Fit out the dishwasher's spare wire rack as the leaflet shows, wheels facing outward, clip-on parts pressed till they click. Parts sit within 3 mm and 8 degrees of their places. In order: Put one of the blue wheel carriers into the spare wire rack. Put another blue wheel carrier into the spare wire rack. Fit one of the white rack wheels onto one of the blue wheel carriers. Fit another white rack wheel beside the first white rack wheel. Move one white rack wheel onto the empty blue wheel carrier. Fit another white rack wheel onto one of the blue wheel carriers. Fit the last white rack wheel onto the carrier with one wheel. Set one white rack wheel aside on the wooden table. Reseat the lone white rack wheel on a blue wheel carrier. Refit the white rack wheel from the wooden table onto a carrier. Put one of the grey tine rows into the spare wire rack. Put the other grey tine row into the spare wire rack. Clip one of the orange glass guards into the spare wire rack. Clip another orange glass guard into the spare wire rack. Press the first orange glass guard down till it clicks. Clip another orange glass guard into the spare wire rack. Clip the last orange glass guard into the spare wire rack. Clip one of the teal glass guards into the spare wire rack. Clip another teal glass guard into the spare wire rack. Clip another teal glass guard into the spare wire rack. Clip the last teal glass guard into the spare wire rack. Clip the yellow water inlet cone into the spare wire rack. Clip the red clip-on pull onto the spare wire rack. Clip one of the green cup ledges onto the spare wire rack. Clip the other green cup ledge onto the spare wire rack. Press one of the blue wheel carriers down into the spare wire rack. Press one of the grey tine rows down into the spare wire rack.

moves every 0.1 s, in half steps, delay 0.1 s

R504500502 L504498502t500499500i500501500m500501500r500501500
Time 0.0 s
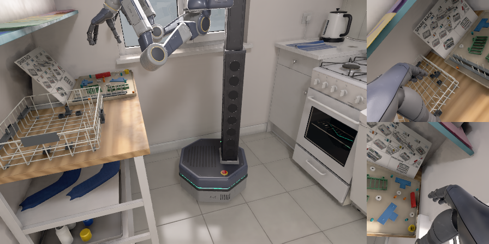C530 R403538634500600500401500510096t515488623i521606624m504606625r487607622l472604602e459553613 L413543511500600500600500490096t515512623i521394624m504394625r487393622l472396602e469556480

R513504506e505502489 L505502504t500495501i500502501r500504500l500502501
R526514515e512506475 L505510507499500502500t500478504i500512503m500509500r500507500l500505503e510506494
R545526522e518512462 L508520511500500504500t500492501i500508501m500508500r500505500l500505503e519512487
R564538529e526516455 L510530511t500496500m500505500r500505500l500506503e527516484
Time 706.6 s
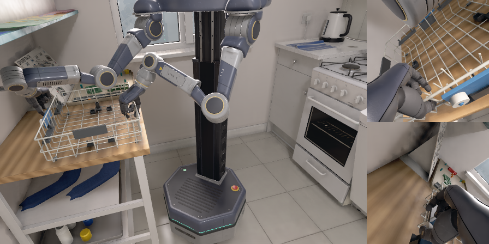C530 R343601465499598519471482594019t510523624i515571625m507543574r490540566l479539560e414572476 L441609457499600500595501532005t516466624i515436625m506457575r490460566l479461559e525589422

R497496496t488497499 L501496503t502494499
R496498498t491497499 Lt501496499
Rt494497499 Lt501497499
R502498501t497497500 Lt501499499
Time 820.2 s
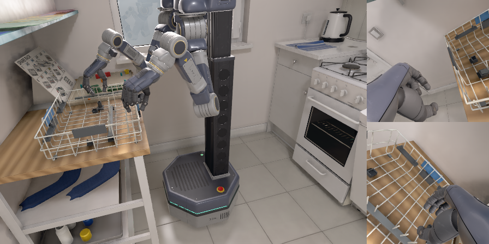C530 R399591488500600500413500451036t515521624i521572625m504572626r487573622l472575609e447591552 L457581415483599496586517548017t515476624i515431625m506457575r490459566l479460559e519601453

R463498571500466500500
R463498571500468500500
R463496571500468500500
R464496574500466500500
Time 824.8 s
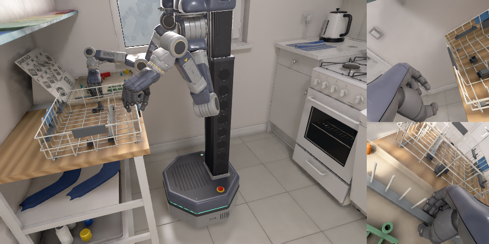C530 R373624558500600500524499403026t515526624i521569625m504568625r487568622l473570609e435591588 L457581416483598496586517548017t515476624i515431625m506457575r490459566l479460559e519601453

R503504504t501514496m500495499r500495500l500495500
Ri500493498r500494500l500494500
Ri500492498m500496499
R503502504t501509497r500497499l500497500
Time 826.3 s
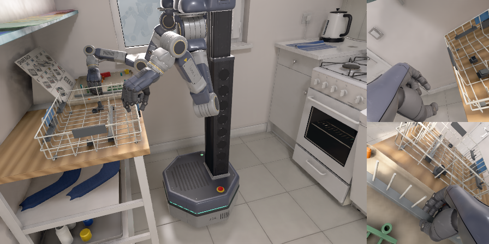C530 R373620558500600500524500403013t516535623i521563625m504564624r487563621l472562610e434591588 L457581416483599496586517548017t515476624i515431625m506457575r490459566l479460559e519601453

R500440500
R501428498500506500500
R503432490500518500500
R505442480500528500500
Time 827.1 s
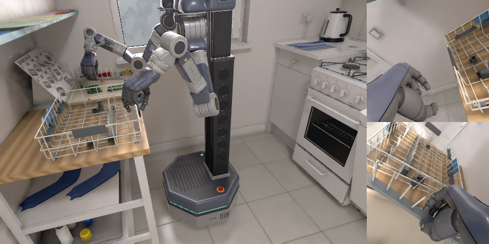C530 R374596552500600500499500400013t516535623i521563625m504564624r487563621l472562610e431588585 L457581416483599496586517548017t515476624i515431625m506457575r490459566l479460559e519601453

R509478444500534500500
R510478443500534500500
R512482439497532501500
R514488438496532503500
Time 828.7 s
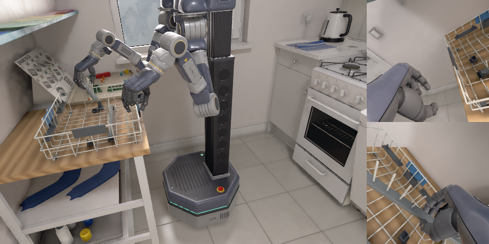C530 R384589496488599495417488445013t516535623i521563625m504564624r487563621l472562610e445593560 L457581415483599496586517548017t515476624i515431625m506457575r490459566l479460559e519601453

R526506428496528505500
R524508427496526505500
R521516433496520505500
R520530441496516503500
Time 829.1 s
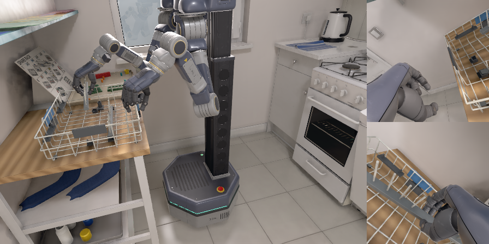C530 R389591480484599495408484464013t516535623i521563625m504564624r487563621l472562610e447590551 L457581415483599496586517548017t515476624i515431625m506457575r490459566l479460559e519601453

R515548459
R510562474499502502500
R505572489
R501570498
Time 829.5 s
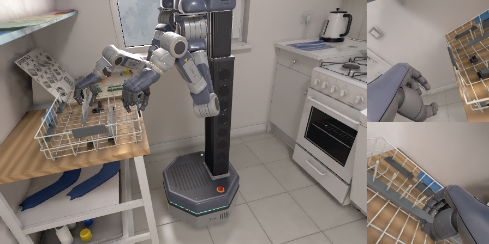C530 R392601469483598495406482471013t516535623i521563625m504564624r487563621l472562610e450589547 L457581415483599496586517548017t515476624i515431625m506457575r490459566l479460559e519601453

R499558502
R500544504
R500522504
hold
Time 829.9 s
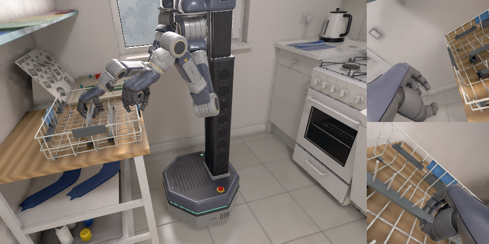C530 R392614469482598495406482471013t516535623i521563625m504564624r487563621l472562610e452592550 L457581415483599496586517548017t515476624i515431625m506457575r490459566l479460559e519601453

hold
Rt499512496i499491497m500497499r501499500l500499500
hold
hold
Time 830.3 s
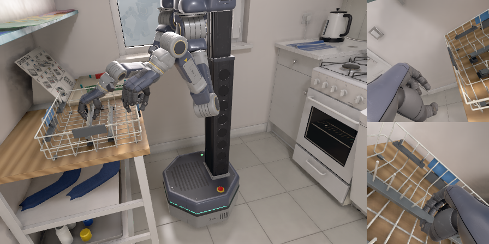C530 R391615469482598495406482471013t516535623i521563625m504563624r488563622l472561610e453593550 L457581415483599496586517548017t515476624i515431625m506457575r490459566l479460559e519601453

hold
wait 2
R504502506499502497500
R507506508497502496500
R506508505496502498500
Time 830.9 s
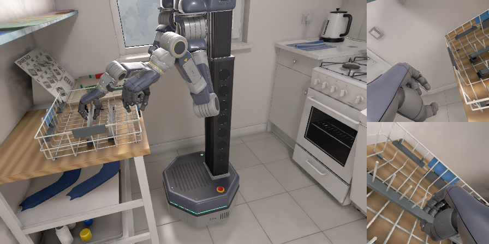C530 R392616469484599495406483472013t515535623i520563625m504563624r488563622l472561610e453593550 L457581415483599496586517548017t515476624i515431625m506457575r490459566l479460559e519601453

R503506504
R501504503
hold
Rt501512497m500497500
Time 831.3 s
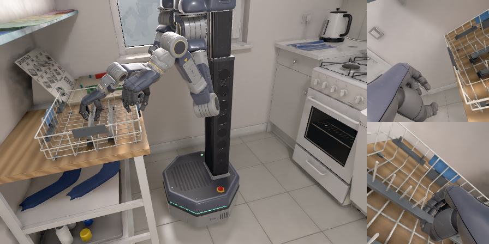C530 R392617469484598494405483472013t515535623i520563625m504563624r488563622l472561610e453594551 L457581415483599496586517548017t515476624i515431625m506457575r490459566l479460559e519601453

hold
hold
R502502501t501513496i500490498m500496499l500499500
R503506499500498500500
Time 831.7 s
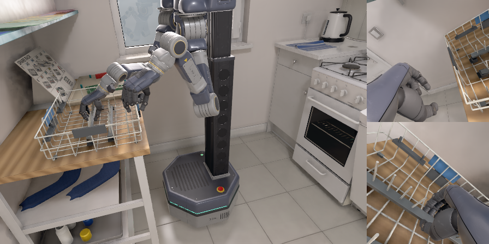C530 R392617469484598494405483472013t516535623i520563625m504563625r488563622l472561610e453594551 L457581415483599496586517548017t515476624i515431625m506457575r490459566l479460559e519601453

R503506499
R502504501
R503504504499500497500t501514495
R505502503500500496500
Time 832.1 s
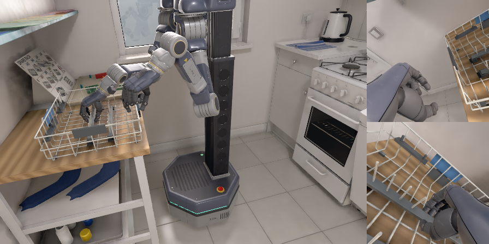C530 R392619469484599494406483472013t516535624i521563626m504563625r488563622l472560609e453594551 L457581415483599496586517548017t515476624i515431625m506457575r490459566l479460559e519601453

R505500503503500495500
R504500502502500492500
R504502502503500488500
R501504503504500487500
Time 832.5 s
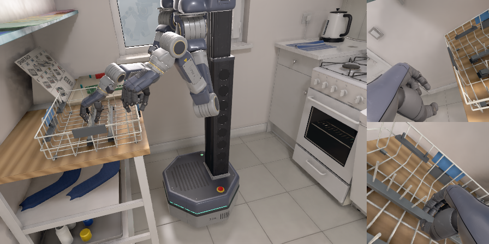C530 R393620469489599495405488471013t516535623i521563626m504564625r488564622l472560609e453593551 L457581415483599496586517548017t515476624i515431625m506457575r490459566l479460559e519601453

R501506503503500488500i500489496m500495498
R501506503503500490500
hold
hold
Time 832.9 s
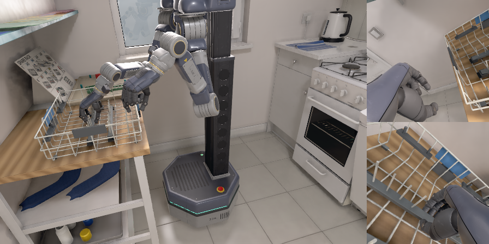C530 R392621469497600497404496471013t516535623i521563625m504563625r488564622l472560609e451591548 L457581415483599496586517548017t515476624i515431625m506457575r490459566l479460559e519601453

hold
R501502503499500497500t503522491i499484494m501492497r500497499
R501506503500500496500t504532484i499478491m501489495r500496499
R501510503t504533483
R502516501m500489496l500499500
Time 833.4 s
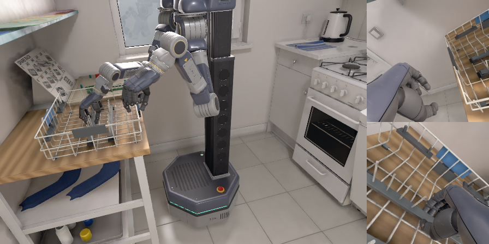C530 R392621469499600497404498471012t516536623i521563625m505563625r488563622l472560609e451590548 L457581416483598496586517548017t515476624i515431625m506457575r490459566l479460559e519601453

R502520501t504533483i498478491
R502526501
R502530501
R501532503t504533483i498480492r500495498
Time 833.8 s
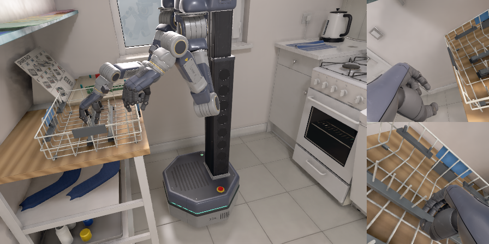C530 R392621469498600496404497471011t516535623i522562625m504562625r488562622l472559609e451590548 L457581416483598496586517548017t515476624i515431625m506457575r490459566l479460559e519601453

hold
R503532504
hold
hold
R503522504t504529487i500482494m500491497r501497499
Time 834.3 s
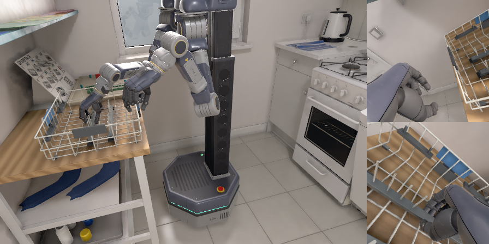C530 R392622469498600496404496471011t515535623i520562625m504562624r487562621l472559609e451590548 L457581416483598496586517548017t515476624i515431625m506457575r490459566l479460559e519601453

R501512503t503526488i500484494m500492497
R501506503t503524490i500485495m501493498r500497499
R503500504t503523491i500486496r500498499
R503496504t503522492i500487496
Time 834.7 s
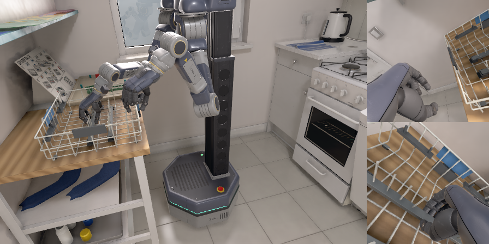C530 R392621469499600497404498471012t515535623i520562625m504562625r487562621l472559609e451590548 L457581415483599496586517548017t515476624i515431625m506457575r490459566l479460559e519601453

R504494502t502521492
R504492502m500493497
Rt502520492i500487496r500498500
hold
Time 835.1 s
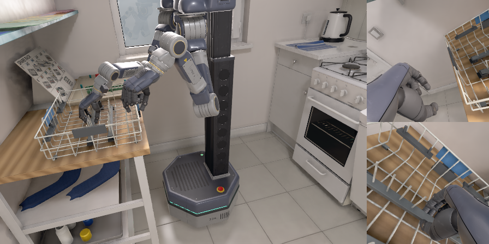C530 R392620469499600497404498471012t516535623i520562625m504562625r488562621l472559609e451590548 L457581415483599496586517548017t515476624i515431625m506457575r490459566l479460559e519601453

R503496504
Rm500493497r500497499
hold
Rt502519493
R503500504
R503502504
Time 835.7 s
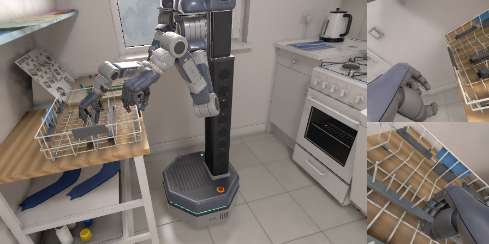C530 R392620469499600497404498471012t516535623i521562626m504562625r487562621l472559609e451590548 L457581415483599496586517548017t515476624i515431625m506457575r490459566l479460559e519601453

R503504504
R504506502
R504506502
R503506504
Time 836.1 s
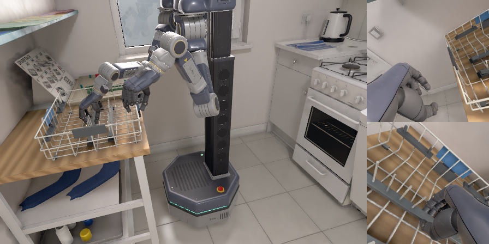C530 R392621469499600497404498471012t516535623i521562626m504562625r487562621l472559609e451590548 L457581415483599496586517548017t515476624i515431625m506457575r490459566l479460559e519601453

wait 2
R503504504t501510497i500494498m500497499r500499500
R503502504t500501500i500499500m500499500r500500501
R503500504t500499500i500502500m500501500r500502500l500502500
Rt500497500i500503500m500503500r500503500l500503500
R503494504t500496500i500503500m500504500r500504499l500505500
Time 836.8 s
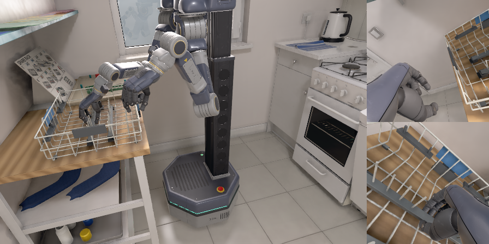C530 R392621469499600497404498471015t516533624i521564626m504563626r487563622l472559609e451590548 L457581415483599496586517548017t515476624i515431625m506457575r490459566l479460559e519601453

R503488504t500492500i500507500m500508500r500508500l500509500
R502488501t500491501i500507500m500507500r500507500l499513500
Rl501510500
Rl501506500
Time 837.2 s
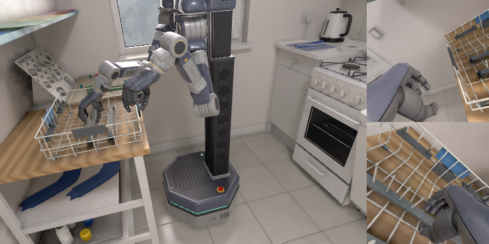C530 R392620469499600497404498471030t515526624i521570626m504571626r487571622l472569610e451590548 L457581415483599496586517548017t515476624i515431625m506457575r490459566l479460559e519601453

R501498503t500498500
R501496503
R501490503e496488498 L501490503e500490500
R501474503e496472498 L501474503e500476500
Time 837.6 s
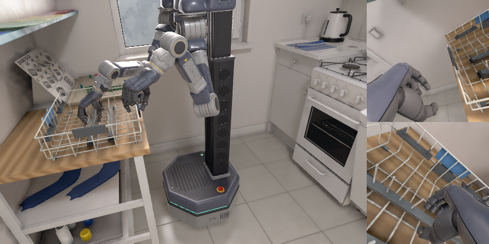C530 R392619469499600497404499471035t515522625i521573626m504573626r487572622l473575610e450590547 L457581415483599496586517548017t515476624i515431625m506457575r490459566l479460559e519601453

R501460503e499460497 L503460504e499462497
R501450503500500500500e497456496 L503448504e501454489
R501448503e497454496 L501446503e500452487
R501452503e499456497 L502452501e498456495
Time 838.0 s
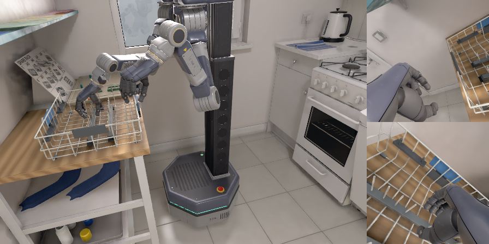C530 R392610469499600497404498471036t515522625i521573626m504573626r487572622l473575610e450583547 L457572416483598496586517548017t515476624i515431625m506457575r490459566l479460559e519593452

R503458504e499458497 L501458503e500460500
R503462504e500458500 L501462503e501462503
R501460503e498458499 L503460504e499460502
R501464503e500458500 L503464504e498462508
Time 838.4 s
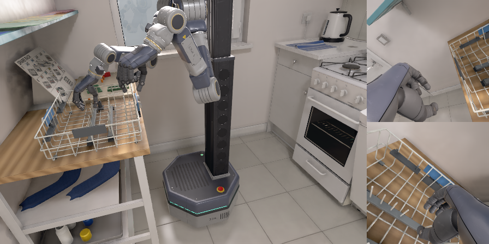C530 R392601469499600498404499471036t515522625i521573626m504573626r487572622l473575610e450573547 L457563415483599496586517548017t515476624i515431625m506457575r490459566l479460559e519584451

R501476503e502466501 L501476503e498472517
hold
hold
hold
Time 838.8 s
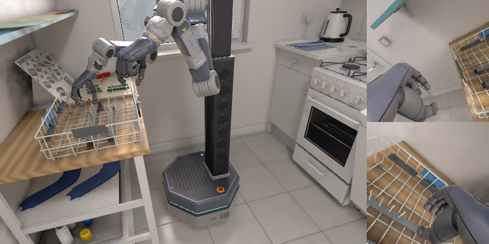C530 R392597469499600498404499471036t515522625i521573626m504573626r487572622l473575610e450567547 L457559415483599496586517548017t515476624i515431625m506457575r490459566l479460559e519578454

R502496501
hold
Rt500499500i500501500m500499500
Rt499493501i499508501m500493497r501496498l500499499
Rt499481501i497520501m501478480r501480487l502487496
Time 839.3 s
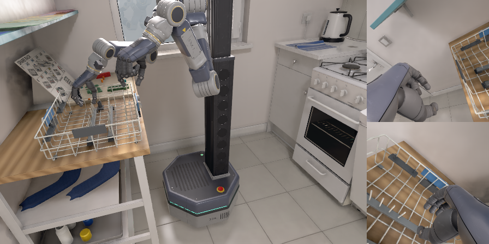C530 R392597469499600498404499471036t515522625i521573626m504572626r487572622l473575610e450567547 L457559415483599496586517548017t515476624i515431625m506457575r490459566l479460559e519578453

Rt500472499i495526499m502472460r502468466l505472484
Rt501474498i496523497m502481459r502474456l506466463
Rm501495472r501490464l503479457
Rm500500488r501499482l500495472
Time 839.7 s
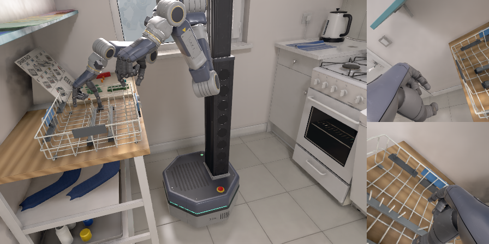C530 R392597469499600498404499471062t515494625i516600626m506544587r489540588l478545591e450567547 L457559415483599496586517548017t515476624i515431625m506457575r490459566l479460559e519578453

Rm500500495l500501487
Rr500500498
R497494510t499511501i499493501r500501496
R491486522500502500500t499516501i499489501
